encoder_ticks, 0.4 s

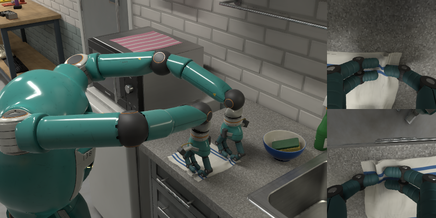R joints 109 28 -94 71 -73 74 107, 520 12 9, -2 2 -100, -71 70 2, 8, tips 0 -13 130, 12 13 131, -12 12 131. L joints 112 27 -118 44 -49 71 -16, 628 117 11, 1 1 -100, 72 -70 0, 8, tips 0 13 130, 12 -12 131, -12 -12 130. Torso joints 468. Camera 600 -1042 805, -16 87 -46, 99 17 -2
3287,2364,974,2851,1216,2892,3260,8,0,-13,130,12,13,131,-12,12,131,3322,2360,704,2547,1487,2860,1871,8,0,13,130,12,-12,131,-12,-12,130,468

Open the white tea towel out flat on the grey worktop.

3286,2363,973,2850,1216,2892,3259,0,0,-6,130,12,5,131,-12,4,131,3321,2359,704,2546,1487,2860,1871,0,0,6,130,12,-5,131,-12,-4,131,468
